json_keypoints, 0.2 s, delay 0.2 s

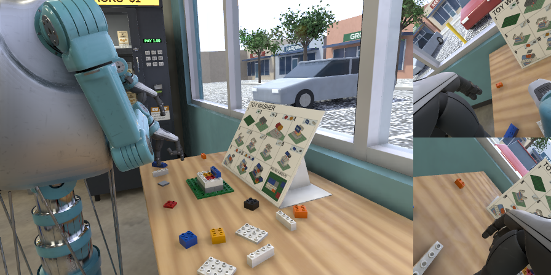R 403 0 73, -1 -5 -100, 96 -29 1, 53, tips 15 0 124, 15 94 125, 6 43 74. L 396 103 243, 0 0 -100, -100 0 0, 96, tips 15 12 123, 21 -106 124, 4 -106 125. Base. Camera -122 -809 385, 65 73 -24, 74 -67 -7
{"right": {"points": [403.2, 6.3, 192.7, 367.6, 11.2, 72.5, 437.6, -10.4, 73.2], "thumb": [15.0, 0.1, 124.2], "index": [14.6, 93.7, 125.2], "middle": [6.1, 43.1, 74.5]}, "left": {"points": [396.3, 103.4, 362.5, 338.3, 103.5, 242.5, 454.3, 103.5, 242.5], "thumb": [15.2, 12.0, 123.1], "index": [21.2, -105.7, 124.2], "middle": [4.1, -106.2, 125.3]}, "base": [0.0, 0.0, 0.000]}

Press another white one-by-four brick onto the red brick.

{"right": {"points": [383.2, 60.6, 167.8, 348.2, 69.2, 47.6, 419.3, 50.5, 48.1], "thumb": [15.0, -0.4, 124.1], "index": [14.6, 93.8, 125.1], "middle": [6.1, 43.1, 74.6]}, "left": {"points": [396.4, 103.5, 362.6, 338.4, 103.5, 242.6, 454.4, 103.5, 242.6]}, "base": [0.1, 0.2, 0.000]}
